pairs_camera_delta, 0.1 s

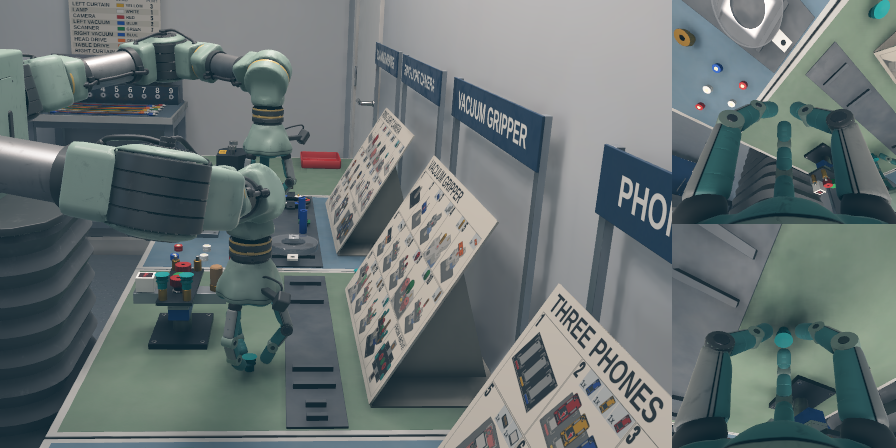R -126 190 1090, -4 96 28, -100 -2 -8, 30, tips 0 -23 147, 20 12 147, -20 12 147. L -134 -48 1454, -4 96 29, 95 12 -27, 17, tips 0 17 147, 14 -8 147, -15 -8 146. Base. Camera 523, 4 -96 -28

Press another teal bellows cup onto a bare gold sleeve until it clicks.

R: position x=+0 y=+6 z=+2 rotation rx=+0.1 ry=+0.0 rz=-0.1 grip=-1 thumb thumb_x=+0 thumb_y=-1 thumb_z=+0 index index_x=+0 index_y=+0 index_z=+0 middle middle_x=+0 middle_y=+0 middle_z=+0 | L: position x=+0 y=+0 z=+0 grip=-1 thumb thumb_x=+0 thumb_y=-1 thumb_z=+0 index index_x=+0 index_y=+0 index_z=+0 middle middle_x=+0 middle_y=+0 middle_z=+0 | base forward=+0 left=+0 turn_left=+0.0
